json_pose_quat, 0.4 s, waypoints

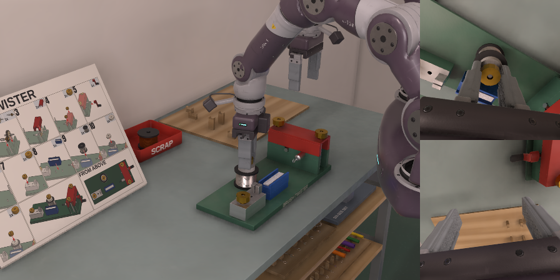R 345 -379 173, 0 0 -100, 34 94 0, 94. L 432 -81 78, -1 0 -100, -7 -100 0, 29. Base. Camera 194 1313 790, 21 -88 -43, -97 -23 2
{"right": {"position": [0.345, -0.379, 0.173], "rotation": [0.001, 0.174, 0.985, 0.000], "gripper": 0.094}, "left": {"position": [0.432, -0.081, 0.078], "rotation": [0.000, 0.999, -0.033, -0.003], "gripper": 0.029}, "base": [0.000, 0.000, 0.000]}

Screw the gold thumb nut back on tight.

{"left": {"position": [0.432, -0.080, 0.078], "rotation": [-0.001, 0.999, -0.035, -0.003], "gripper": 0.045}}
